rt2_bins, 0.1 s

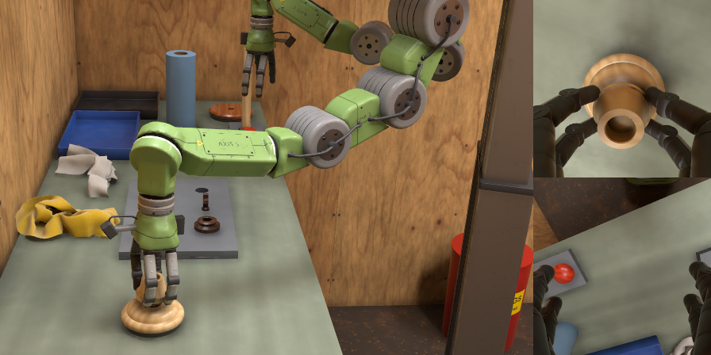R 504 -226 217, 0 0 -100, 0 100 0, 126, tips 18 -74 147, 18 74 147, -18 74 147, -18 -74 147. L 475 588 62, 3 7 -100, 61 -79 -4, 42, tips 19 28 146, 18 -29 146, -18 -29 146, -18 29 146. Base. Camera 47 1624 735, 21 -90 -38, -97 -24 4

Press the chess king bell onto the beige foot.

0 128 128 128 128 128 128 0 128 128 128 128 128 128 128 128 128 128 128 128 128 128 127 128 128 128 200 128 128 128 128 128 128 128 128 128 128 128 128 128 128 128
